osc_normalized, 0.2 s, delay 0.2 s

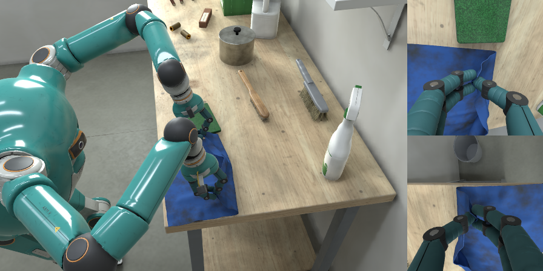R 534 -260 976, 29 0 -96, -96 -2 -29, 0, tips 0 -8 146, 12 3 148, -12 1 147. L 533 -36 971, 30 -3 -95, 95 13 29, 0, tips 0 6 144, 12 -6 146, -12 -6 146. Camera 456 -804 1743, 8 70 -71, 99 -14 -3

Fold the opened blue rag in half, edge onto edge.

[-0.216, -0.034, -0.094, -0.008, -0.021, -0.002, 0.99, 0.000, 0.000, 0.000, 0.000, 0.000, 0.000, 0.000, 0.000, 0.000, -0.203, 0.019, -0.085, 0.009, -0.011, -0.022, 1.00, 0.000, 0.000, 0.000, 0.000, 0.000, 0.000, 0.000, 0.000, 0.000]
